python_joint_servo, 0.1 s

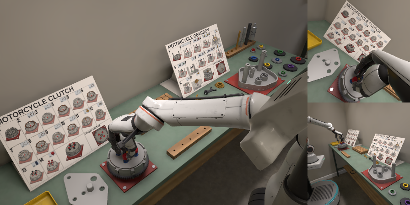R joints -42 -10 122 -30 38 21, 449 326 976, 0 0 -100, 91 41 0, 28, tips 21 41 176, 33 91 178, 9 91 178, -14 57 94, -30 56 84. Torso joints 415. Base. Camera -198 437 1727, 74 -26 -63, -34 -94 -1
arm.servo_j([-0.737, -0.169, 2.138, -0.520, 0.668, 0.371])
arm.gripper.move(0.028)
arm.move_thumb(0.021, 0.041, 0.176)
arm.move_index(0.033, 0.091, 0.178)
arm.move_middle(0.009, 0.091, 0.178)
arm.move_ring(-0.014, 0.057, 0.094)
arm.move_little(-0.030, 0.056, 0.084)
torso.move(0.415)
base.move(0.000, 0.000, 0.000)

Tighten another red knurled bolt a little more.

arm.servo_j([-0.734, -0.155, 2.165, -0.523, 0.625, 0.403])
arm.gripper.move(0.029)
arm.move_thumb(0.020, 0.042, 0.176)
arm.move_middle(0.009, 0.092, 0.178)
arm.move_ring(-0.014, 0.057, 0.093)
arm.move_little(-0.029, 0.055, 0.085)
